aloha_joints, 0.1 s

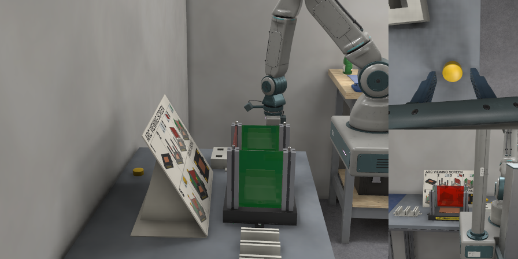R joints 11 34 -8 138 27 9 -42, 372 -103 33, -1 0 -100, -4 -100 0, 56. Torso joints 613. Base. Camera 495 1586 619, 9 -95 -30, -100 -9 -2
[0.197, 0.598, -0.134, 2.409, 0.473, 0.162, -0.740, 0.51, 0.613, 0.000, 0.000, 0.000]

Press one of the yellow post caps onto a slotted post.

[0.230, 0.634, -0.094, 2.406, 0.483, 0.118, -0.750, 0.51, 0.613, 0.000, 0.000, 0.000]
